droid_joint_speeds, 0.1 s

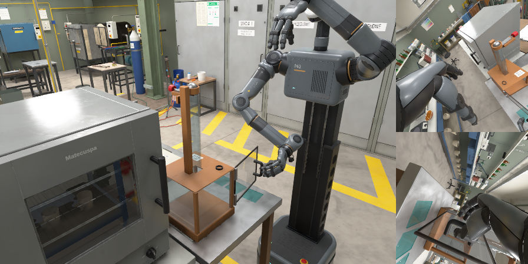R joints 44 25 -107 95 -30 -94 47, 455 -21 995, 69 -62 -37, 67 74 0, 30, tips 17 24 123, 26 70 124, 6 71 124, -15 70 121. L joints 99 48 -40 93 73 -112 58, 568 82 1595, 0 0 -100, -100 0 0, 96, tips 17 13 122, 29 -106 124, 6 -107 125, -18 -107 121. Torso joints 880. Camera 1485 592 1725, -64 -65 -41, -70 71 -3

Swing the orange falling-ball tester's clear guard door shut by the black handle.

[0.00, 0.05, 0.00, -0.05, -0.01, 0.08, 0.05, 0.69, 0.000, 0.000, 0.000, -0.002, -0.017, 0.000, 0.000, -0.011, 0.000, 0.000, 0.000, 0.000, 0.00, 0.00, 0.00, 0.00, 0.00, 0.00, 0.00, 0.00, 0.000, 0.000, 0.000, 0.000, 0.000, 0.000, 0.000, 0.000, 0.000, 0.000, 0.000, 0.000, 0.000]
